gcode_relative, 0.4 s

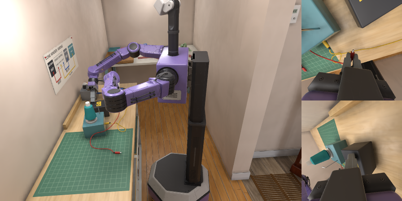R 591 84 102, -15 69 -71, 15 -69 -71, 0. L 397 156 93, -1 0 -100, -34 -94 0, 10. Base. Camera -46 1185 770, 18 -85 -50, -98 -18 -5

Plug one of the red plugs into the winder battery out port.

T1 G91 G1 X-0.7 Y0.3 Z-2.9 A0.0 B0.0 C0.0 S0.4
T2 G91 G1 X11.0 Y-22.6 Z-14.4 A0.2 B0.1 C15.1 S0.5
